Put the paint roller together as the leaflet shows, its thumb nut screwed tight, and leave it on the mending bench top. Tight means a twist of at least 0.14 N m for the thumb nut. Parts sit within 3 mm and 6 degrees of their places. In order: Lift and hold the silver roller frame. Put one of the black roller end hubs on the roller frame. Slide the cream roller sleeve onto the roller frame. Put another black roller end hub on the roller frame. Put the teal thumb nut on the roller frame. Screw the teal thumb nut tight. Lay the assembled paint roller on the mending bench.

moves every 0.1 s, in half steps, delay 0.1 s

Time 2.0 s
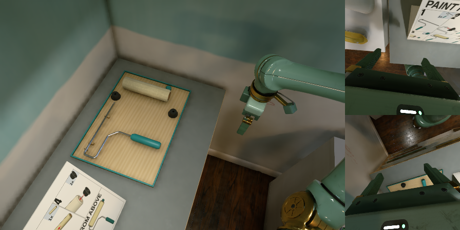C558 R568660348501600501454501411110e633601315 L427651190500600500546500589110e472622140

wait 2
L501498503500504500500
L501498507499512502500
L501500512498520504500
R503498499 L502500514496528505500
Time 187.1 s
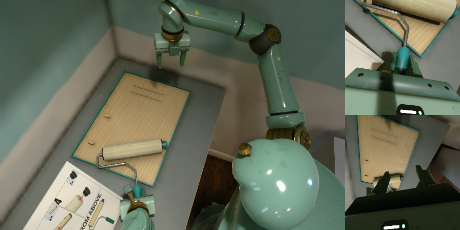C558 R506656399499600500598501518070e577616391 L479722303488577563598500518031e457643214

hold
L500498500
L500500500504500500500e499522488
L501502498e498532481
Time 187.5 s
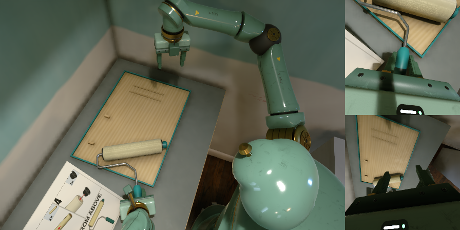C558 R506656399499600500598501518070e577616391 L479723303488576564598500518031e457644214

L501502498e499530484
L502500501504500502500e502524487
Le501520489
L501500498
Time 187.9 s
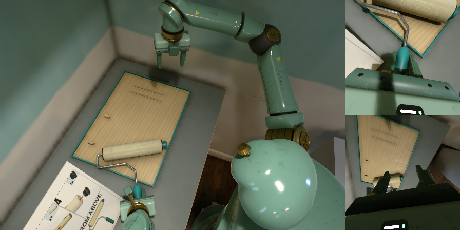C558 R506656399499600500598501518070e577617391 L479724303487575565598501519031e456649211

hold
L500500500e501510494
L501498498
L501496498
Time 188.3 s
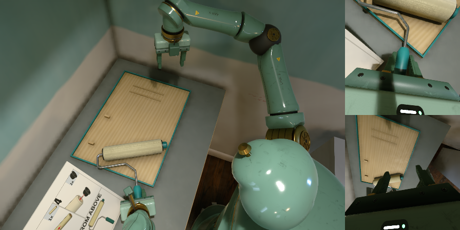C558 R506656399499600500598501518070e577616391 L479724303487575565598501518031e456651210

hold
hold
hold
hold
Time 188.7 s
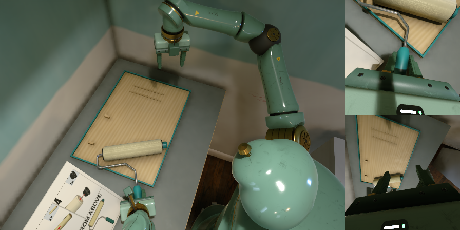C558 R506656399499600500598501518070e577616391 L479724303487575565598501519031e456652209

L502500501500500500516
hold
hold
hold
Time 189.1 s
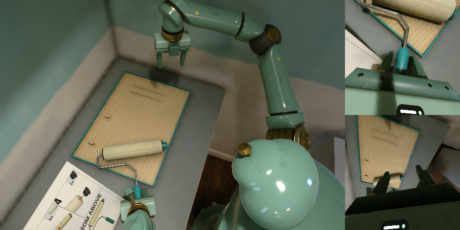C558 R506656399499600500598501518070e577616391 L479724303487575565598501519047e456651210

hold
L500498500
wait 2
L501498498
L501492498
L503482499
L502470501e502490490
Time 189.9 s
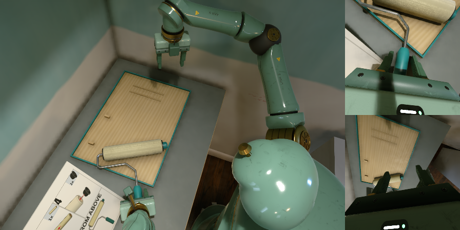C558 R506656399499600500598501518070e577616391 L479723303487575565598501519047e456651210

L500460500
L500450500
L502440501500500500505
L502436501
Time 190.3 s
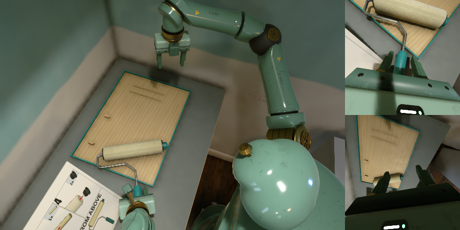C558 R506656399499600500598501518070e577616391 L479715303487575565598501519047e457647208

L502436501500500500508
L501438498
L501442498500500500506
L500452500
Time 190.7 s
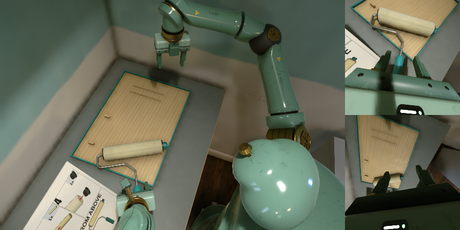C558 R506656399499600500598501518070e577616391 L479702303487575565598501519060e459637205

L500464500
L500480500
hold
hold
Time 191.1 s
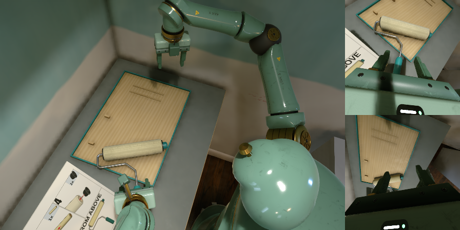C558 R506656399499600500598501518070e577616391 L479694303487575565598500519066e461632203

hold
hold
hold
hold
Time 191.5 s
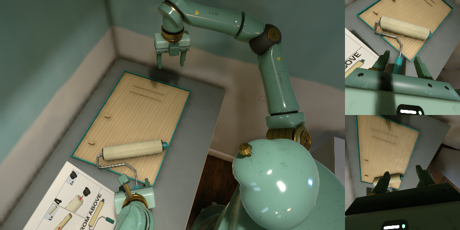C558 R506656399499600500598501518070e577616391 L479694303487575565598500519066e461632203

hold
hold
hold
hold
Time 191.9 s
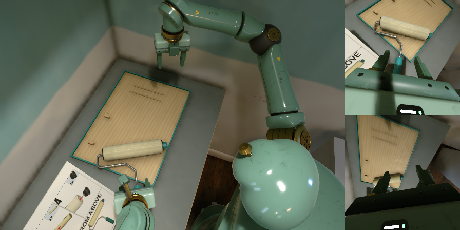C558 R506656399499600500598501518070e577616391 L479694303487575565598500519066e461632203

done
